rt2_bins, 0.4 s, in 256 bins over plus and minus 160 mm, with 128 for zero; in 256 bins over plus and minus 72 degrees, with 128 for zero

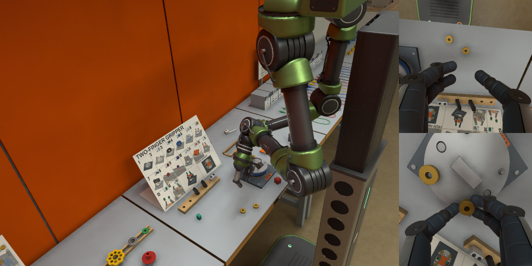R 375 -22 877, 0 1 -100, -76 65 1, 16, tips 0 -17 145, 12 16 146, -12 16 147. L 241 199 991, 0 0 -100, 0 100 0, 27, tips 0 23 145, 12 -21 146, -12 -22 147. Base. Camera -293 983 1883, 57 -60 -56, -76 -64 -10

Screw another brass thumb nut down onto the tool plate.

0 127 128 128 128 128 43 253 128 128 128 128 128 128 128 128 128 128 128 128 128 128 128 200 128 128 128 128 128 128 128 128 128 128 128 128
